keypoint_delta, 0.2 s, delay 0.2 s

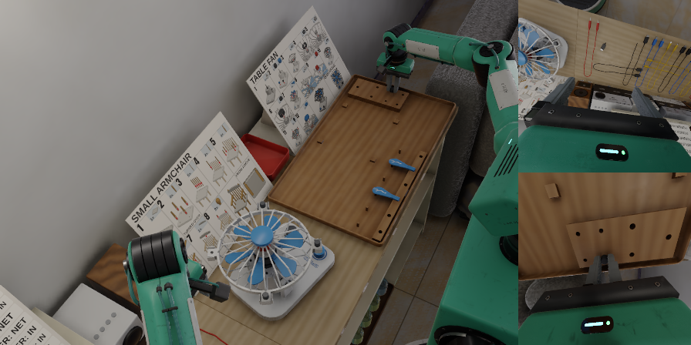R 324 1281 1410, 0 100 0, -88 0 48, 13. L -222 893 422, 0 100 0, -48 0 -88, 110. Base. Camera 1322, -8 76 64, 99 10 0

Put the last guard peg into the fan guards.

R497461495489500506511500493 L500500500500500500500500500 B500500500
